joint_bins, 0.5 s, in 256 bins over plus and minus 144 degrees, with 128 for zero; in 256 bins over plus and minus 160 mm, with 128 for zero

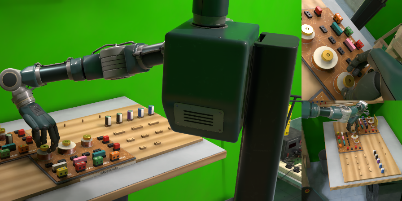R joints 68 17 -75 42 91 -109 -143, 560 -135 61, 0 0 -100, -98 20 0, 35, tips 16 22 124, 24 72 126, 6 72 125, -10 40 66, -21 39 59. Torso joints 786. Base. Camera -150 931 705, 31 -88 -36, -94 -35 4

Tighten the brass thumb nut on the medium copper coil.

128 128 129 127 128 129 130 58 127 134 128 128 120 129 129 123 128 128 128 128 128 128 128 128 128 128 128
